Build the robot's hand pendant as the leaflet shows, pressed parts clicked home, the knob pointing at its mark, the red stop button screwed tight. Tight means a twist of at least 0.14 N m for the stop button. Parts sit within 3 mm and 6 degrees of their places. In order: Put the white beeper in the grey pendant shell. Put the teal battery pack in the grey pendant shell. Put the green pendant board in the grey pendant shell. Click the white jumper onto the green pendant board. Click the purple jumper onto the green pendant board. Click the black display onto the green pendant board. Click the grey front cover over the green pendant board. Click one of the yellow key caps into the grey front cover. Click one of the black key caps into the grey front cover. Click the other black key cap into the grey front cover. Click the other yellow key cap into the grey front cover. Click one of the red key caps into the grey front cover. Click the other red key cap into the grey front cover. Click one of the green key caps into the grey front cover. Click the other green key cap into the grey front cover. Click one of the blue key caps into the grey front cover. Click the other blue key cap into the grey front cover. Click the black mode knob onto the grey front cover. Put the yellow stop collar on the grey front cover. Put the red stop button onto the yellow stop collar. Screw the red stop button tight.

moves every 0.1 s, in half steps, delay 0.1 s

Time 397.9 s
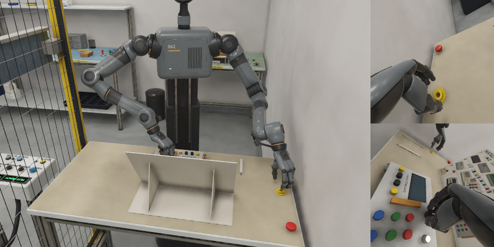C527 R475699551500600500580500440014t517531623i525562624m506561624r486543556e382616602 L601702503499600500466500594051t516487624i527419625m506419625r487459567e593639616

hold
R500502500
R500506500
R502506501
R501504503
R499504502
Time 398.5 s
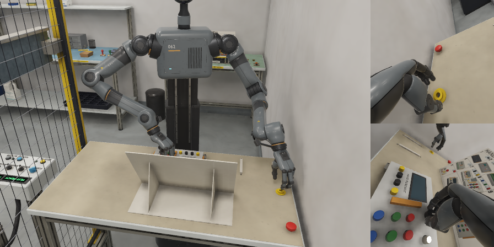C527 R475700551500600500580500440014t517531623i525562624m506561624r486543556e383617603 L601702503499600500466500594051t516487624i527419625m506419625r487459567e593639616

R499504502
R499506502
R499506502t502524491i499489496m500485493
hold
hold
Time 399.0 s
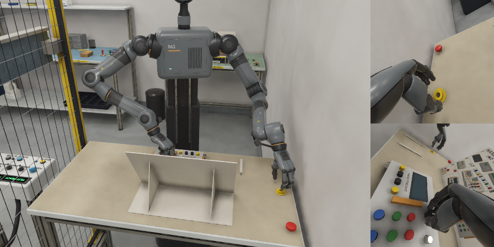C527 R475701551500600500580500440014t517531623i525562624m506561624r486543556e383618603 L601702503499600500466500594051t516487624i527419625m506419625r487459567e593639616

hold
R500504500t503531487i499485495m500482491
R500508500t504533486i499485494m500481490
R500508500i499484494
R498506499
R497506501
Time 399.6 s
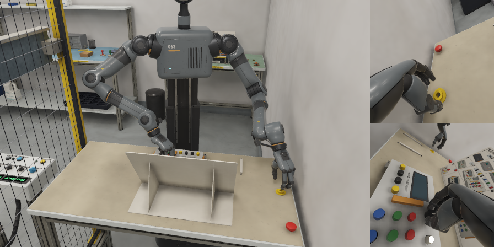C527 R475702551500600500580500440014t517531623i525562624m506561624r486543556e383618603 L601702503499600500466500594051t516487624i527419625m506419625r487459567e593639616

R499508502
R497510501
R497512501
hold
R497512501
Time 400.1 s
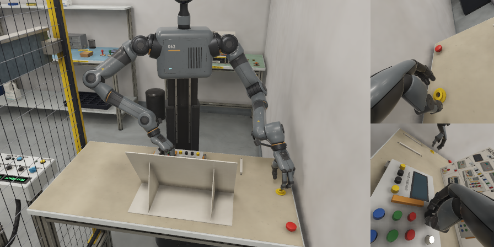C527 R475702551500600500580500440014t517530623i525561624m506560624r486543556e384619603 L601702504499600500466500594051t516487624i527419625m506419625r487459567e593639616

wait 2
R497506501
R497502501
R497498501
R497494501
hold
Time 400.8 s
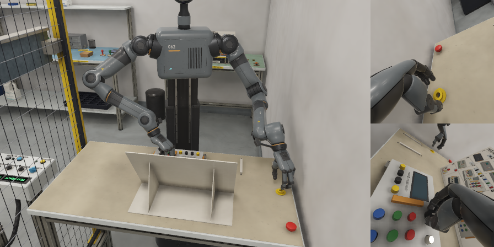C527 R475702551500600500580500440014t517531623i525562624m506561624r486543556e383618603 L601702503499600500466500594051t516487624i527419625m506419625r487459567e593639616

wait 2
R500498500
R499502502t503526490i499488496m500485493
Rt501509498i500496499m500495498
Rt500499500i500501500m500501500
Rt500499500i500501500m500501500
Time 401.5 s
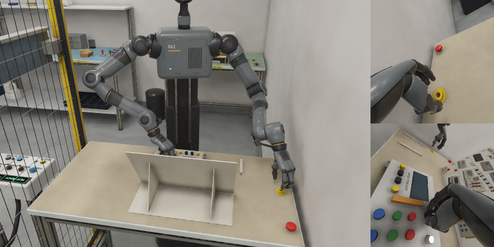C527 R475702551500600500580500440015t517530624i525562624m506561624r486543556e383618603 L601702503499600500466500594051t516487624i527419625m506419625r487459567e593639616

Rt500498500i500501500m500501500
Rt500498500i500502500m500502500
Rt500494500i501505500m500505500r500499502
Rt500494500i501508500m500508500r500499505
Rt500496500r500498506
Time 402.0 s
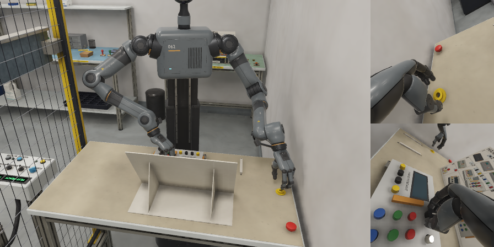C527 R475702551500600500580500440023t517527624i525566625m506565625r486542557e383618603 L601702503499600500466500594051t516487624i527419625m506419625r487459567e593639616

Ri500502500m500503500r500498506
R503498499t500499500m500501500r500499505
R501490498
R500482500t500498500i500502500m500502500r500500502
R500472500t500495500i500505500m500504500r500500501
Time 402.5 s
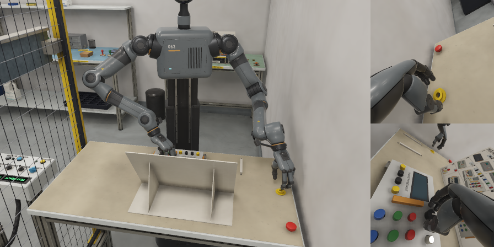C527 R475701551500600500580500440033t517522624i526571625m506572625r487540565e383618603 L601702503499600500466500594051t516487624i527419625m506419625r487459567e593639616

R500468500t500498500i500502500m500502500
R498470499t500495500i500504500m500505500
R500476500
R500486500m500503500
hold
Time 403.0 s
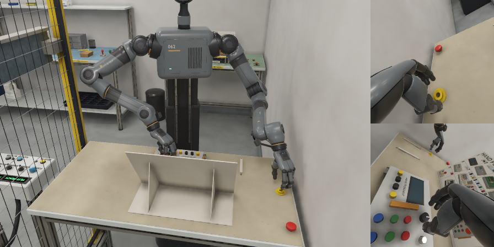C527 R475694551500600500580500440044t517517624i526577625m506577625r487540566e381614602 L601702503499600500466500594051t516487624i527419625m506419625r487459567e593639616

Ri500501500
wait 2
Lt500503501i500496501m500504498
Lt500511501i501488501m500521488
Lt501519500i502484500m500533470
Lt501521498i502482498m500529461
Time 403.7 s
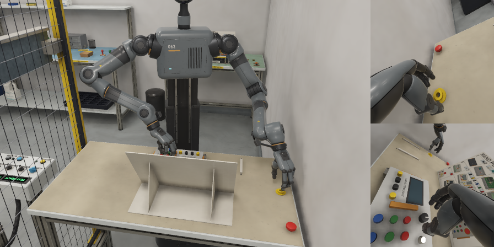C527 R475693551500600500580500440046t517516624i526578625m506578625r487540566e381614602 L601702503499600500466500594055t516494625i527411626m506435617r487459567e593639616

Lt500515497i501487498m500515469
Lt500507498
Lm500502493
Lm500500495
Lm500499496
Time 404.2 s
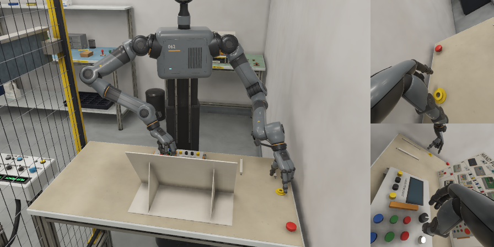C527 R475693551500600500580500440046t517516624i526578625m506578625r487540566e381614602 L601702503499600500466500594070t517513622i529395624m506457578r487459567e593639616

R494500499 L502502501t500495501i499505501
R483498499 L504508500t500490502i499510502
R462494501t500499500i500501500m500501500 L507514499t500487503i499510503m500500498r500500499
R443494501 L507518499t500496500i500502500m500500499r500501500
R426494500t500498500i500502500m500502500 L507520499t500495500i500504499
